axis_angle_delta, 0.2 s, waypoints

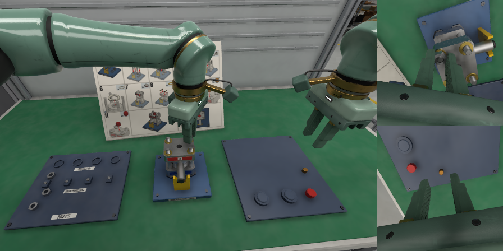R 469 -295 142, 0 0 -100, 100 8 0, 30. L 499 -4 116, -1 -1 -100, -90 43 1, 16. Base. Camera 184 0 431, 75 0 -67, 0 -100 0

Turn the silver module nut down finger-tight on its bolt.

right position: 0.0 0.1 0.1; rotation: -0.21 -0.79 0.57 0.3
left position: 0.0 0.0 0.1; rotation: -0.02 -0.01 -1.00 34.5; gripper: 1.1
base: 0.0 0.0 0.0
